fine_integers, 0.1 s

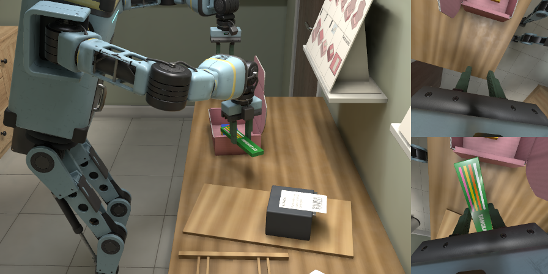R 507 -215 117, 0 0 -100, 92 40 0, 39. L 499 258 208, -3 0 -100, -100 -2 3, 36. Base. Camera 344 -1471 770, 4 89 -46, 100 -5 -1
50736,-21513,11674,-17181,-26294,12,3868,49948,25783,20829,22275,-21873,-350,3577,0,0,0

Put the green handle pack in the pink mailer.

50577,-16161,11520,-18524,-25365,11,3383,49949,25798,20805,22272,-21872,-347,3577,-3,1,-3
